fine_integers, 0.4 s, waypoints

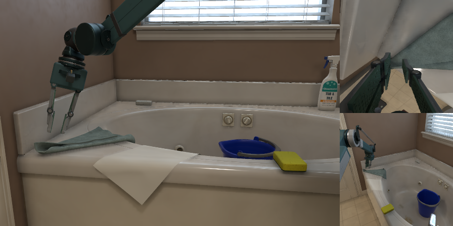R 1117 431 582, -2 31 -95, -28 -92 -29, 31. Camera 130 692 847, 78 -59 -23, -60 -80 0
111662,43086,58205,-28085,3905,888,3139

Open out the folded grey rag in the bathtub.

111663,39412,58987,-28695,-1475,847,3142
